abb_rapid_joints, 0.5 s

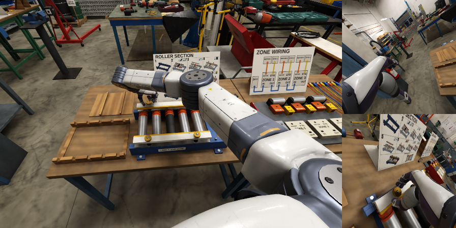R joints 81 10 -94 46 55 -97 118, 701 -195 138, 0 0 -100, 18 -98 0, 39, tips 16 20 124, 23 74 126, 7 74 126, -10 40 65, -22 39 58. L joints 118 97 -77 130 79 -71 34, 442 396 486, 42 0 -91, -91 0 -42, 96, tips 15 12 123, 21 -106 124, 4 -106 125, -13 -107 122, -28 -104 102. Torso joints 798. Base. Camera 122 -36 660, 61 -31 -72, -45 -89 0
T_ROB_R: MoveAbsJ [80.8,10.3,-94.4,46.3,54.6,-96.9,117.5], vmax, fine, tool0;
T_ROB_R: g_MoveTo 39.3;
T_ROB_R: Set_thumb [15.6,19.6,124.3];
T_ROB_R: Set_index [23.3,74.0,125.7];
T_ROB_R: Set_middle [6.5,73.9,125.6];
T_ROB_R: Set_ring [-10.1,40.4,64.6];
T_ROB_R: Set_little [-21.8,39.4,57.6];
T_ROB_L: MoveAbsJ [117.7,97.5,-77.5,129.6,79.2,-70.6,34.4], vmax, fine, tool0;
T_ROB_L: g_MoveTo 96.0;
T_ROB_L: Set_thumb [15.0,12.0,123.1];
T_ROB_L: Set_index [21.1,-105.7,124.2];
T_ROB_L: Set_middle [4.0,-106.2,125.3];
T_ROB_L: Set_ring [-12.6,-106.9,121.5];
T_ROB_L: Set_little [-28.2,-104.4,102.2];
Set_torso [798.0];
Set_base [0.0,0.0,0.0];

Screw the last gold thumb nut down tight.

T_ROB_R: MoveAbsJ [81.4,29.4,-96.4,75.3,47.3,-71.7,85.8], vmax, fine, tool0;
T_ROB_R: g_MoveTo 39.1;
T_ROB_R: Set_thumb [15.4,19.7,124.3];
T_ROB_R: Set_index [23.3,73.8,125.7];
T_ROB_R: Set_middle [6.5,74.6,125.6];
T_ROB_R: Set_ring [-10.2,40.5,66.1];
T_ROB_R: Set_little [-20.8,39.4,59.6];
T_ROB_L: MoveAbsJ [117.6,97.6,-77.6,129.7,79.2,-70.5,34.4], vmax, fine, tool0;
